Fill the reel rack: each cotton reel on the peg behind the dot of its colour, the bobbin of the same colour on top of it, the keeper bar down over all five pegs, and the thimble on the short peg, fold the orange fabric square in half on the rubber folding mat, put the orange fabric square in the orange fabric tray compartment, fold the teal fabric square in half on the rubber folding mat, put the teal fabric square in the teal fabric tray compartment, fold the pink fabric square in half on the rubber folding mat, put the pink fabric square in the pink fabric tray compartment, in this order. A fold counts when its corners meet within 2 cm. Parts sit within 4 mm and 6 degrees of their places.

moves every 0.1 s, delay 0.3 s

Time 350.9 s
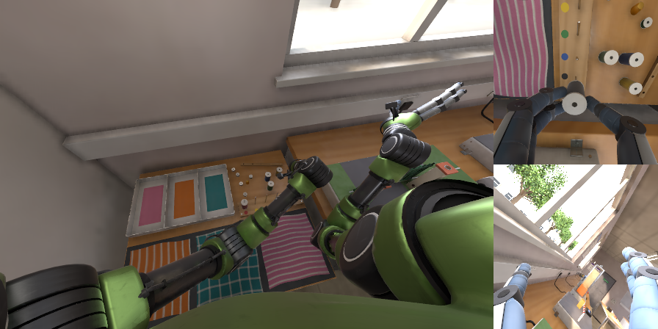C555 R635575367569464562522428434127t500425646i512574647m488574647e569651279 L547661335500600500483500599021t500520645i512480646m488483646e486638269 E490555

L500506499
L499506499
L499506499
L499506499
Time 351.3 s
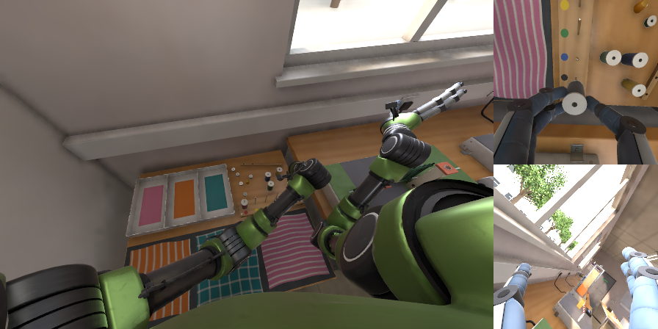C555 R635575367569464562522428434127t500425646i512574647m488574647e569651279 L547664335500600500483500599021t500520645i512480646m488483646e485638269 E490555

L499506499
L499506499
L499505499
L499505499
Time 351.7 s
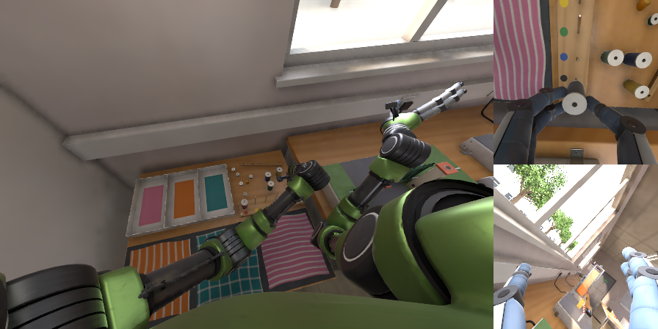C555 R635575367569464562522428434127t500425646i512574647m488574647e569651279 L547667335500600500483500599021t500520645i512480646m488483646e485639268 E490555

L499505499
L499506499
L499506499
L499506498
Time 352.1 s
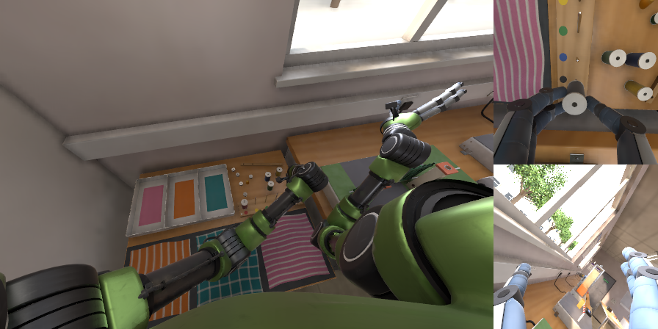C555 R635575367569464562522428434127t500425646i512574647m488574647e569651279 L547669335500600500483500599021t500520645i512480646m488483646e484639268 E490555

L500506498
L500506498
L499507499
L499506498
